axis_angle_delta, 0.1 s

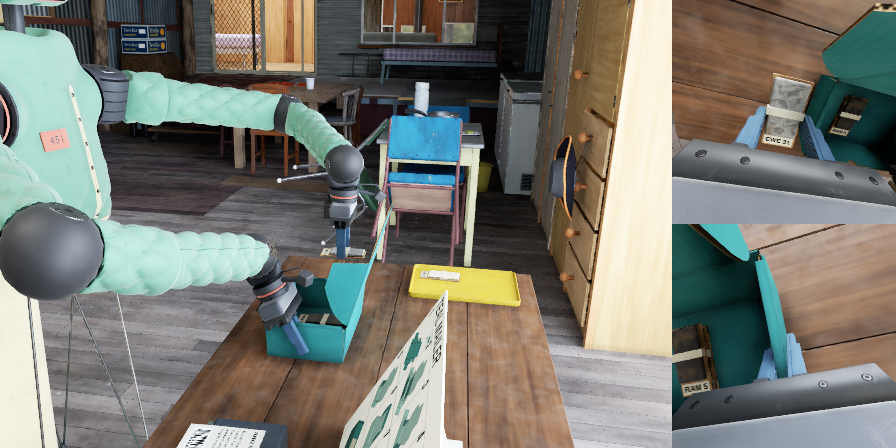R 696 -76 29, 47 2 -88, 4 -100 0, 9. L 707 231 130, 0 0 -100, 7 -100 0, 49. Base. Camera 1018 -1161 646, -22 93 -30, 97 23 1

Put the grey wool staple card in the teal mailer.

right position: 0.0 0.0 -0.3; rotation: -0.80 -0.13 0.58 0.1; gripper: 0.0
left position: -0.6 -5.6 0.0; rotation: -0.67 0.33 -0.66 0.8; gripper: 4.1
base: 0.0 0.0 0.0
